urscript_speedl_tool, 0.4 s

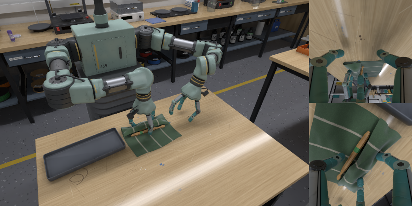R -43 608 632, 1 100 0, -45 0 89, 84, tips 0 -50 147, 43 25 147, -43 25 147. L 119 584 686, -38 91 -19, 79 21 -57, 89, tips 0 53 147, 45 -26 147, -46 -26 147. Base. Camera 628, 0 61 79, 100 0 0

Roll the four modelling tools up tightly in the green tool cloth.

speedl(in_tool([0.000, 0.004, 0.003, 0.01, 0.00, 0.00]), a=5) # right
rq_move(105) # right
set_thumb([0.000, 0.000, 0.000]) # right
set_index([0.000, 0.000, 0.000]) # right
set_middle([0.000, 0.000, 0.000]) # right
speedl(in_tool([0.000, 0.000, 0.000, 0.00, 0.00, 0.00]), a=5) # left
rq_move(94) # left
set_thumb([0.000, 0.000, 0.000]) # left
set_index([0.000, 0.000, 0.000]) # left
set_middle([0.000, 0.000, 0.000]) # left
set_base([0.000, 0.000, 0.000])
